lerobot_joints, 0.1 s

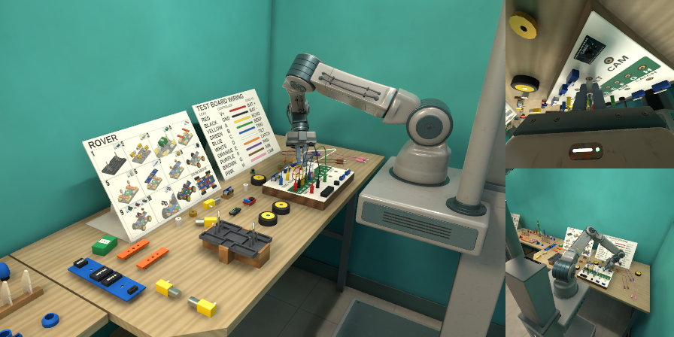R joints -9 72 -55 92 -120 -92 -12, 486 -133 61, -34 49 -80, -82 -57 0, 11. Torso joints 533. Base. Camera -73 1168 609, 47 -80 -38, -85 -52 2
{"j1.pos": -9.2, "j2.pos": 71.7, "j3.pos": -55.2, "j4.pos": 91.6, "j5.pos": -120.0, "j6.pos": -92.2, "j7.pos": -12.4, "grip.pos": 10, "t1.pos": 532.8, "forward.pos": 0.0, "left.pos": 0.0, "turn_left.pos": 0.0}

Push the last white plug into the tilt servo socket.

{"j1.pos": -9.3, "j2.pos": 71.9, "j3.pos": -55.2, "j4.pos": 91.6, "j5.pos": -119.8, "j6.pos": -91.8, "j7.pos": -12.3, "grip.pos": 0, "t1.pos": 532.7, "forward.pos": 0.0, "left.pos": 0.0, "turn_left.pos": 0.0}
